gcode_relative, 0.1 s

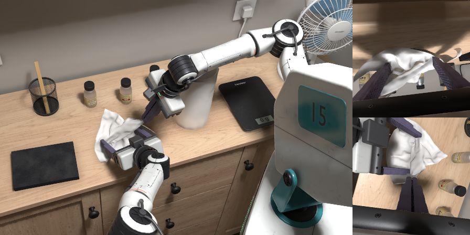R 514 -285 938, 35 -2 -93, 77 -55 31, 2. L 580 -235 859, 70 -51 -50, 59 81 -1, 101. Camera 176 516 1962, 19 -62 -76, -92 -39 9

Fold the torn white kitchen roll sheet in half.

T1 G91 G1 X-2.0 Y0.6 Z-0.8 A0.1 B-0.5 C0.2 S0.0
T2 G91 G1 X0.0 Y0.0 Z0.0 A0.0 B0.0 C0.0 S99.7
